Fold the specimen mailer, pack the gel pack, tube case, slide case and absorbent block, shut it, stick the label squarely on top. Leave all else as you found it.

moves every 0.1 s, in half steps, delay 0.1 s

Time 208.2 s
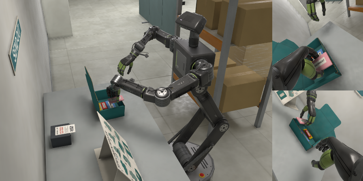C532 R475737689476597493432479430046t515516624i521577626m504577626r487577622l472580610e533692780 L461751625499600502534502406051t515485624i521419625m505419626r487420622l472422609e532708563

hold
hold
hold
hold
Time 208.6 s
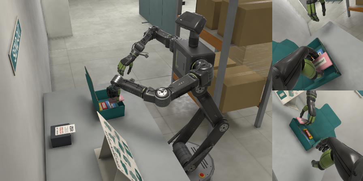C532 R475738689477597493432479430046t515516624i521577626m504577626r487577622l472580610e533692780 L461751624499600502534502406051t515485624i521419625m505419626r487420622l472422609e533708563

B501497502
B504487506
B509474511
Lt502485498m500506498 B513462516
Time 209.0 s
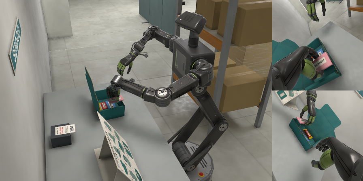C532 R474737690476597494433479429046t515516624i521577626m504577626r487577622l472580610e531692782 L461750624499600502535503406051t515485624i521419625m505419626r487420622l472422609e532708564

B516455519
B517453520
B516456519
B513463517
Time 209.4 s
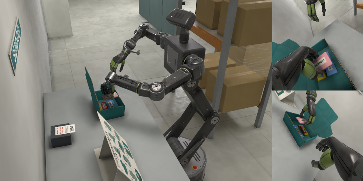C532 R459738702477597491436479426046t515516624i521577626m504577626r487577622l472580610e513692794 L449751636499600501540502408051t516485624i521419625m504419625r487420622l472422609e526708577

B509474512
B504488505
R508494493
hold
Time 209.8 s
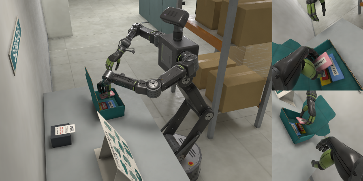C532 R452738705478597491439479424046t515516624i521577626m504577626r487577622l472580610e501692801 L445751639499600502543502410051t516485624i521419625m504419625r487420622l472422609e523708584

Li499508500r501501499
hold
hold
hold
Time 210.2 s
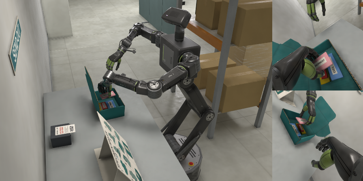C532 R453737705477597491439479424046t515516624i521577626m504577626r487577622l472580610e502692801 L446751639499600502543502410051t516485624i520419626m504419625r488421621l472422609e522708585

hold
hold
Lt499484498i500508499
L502500499
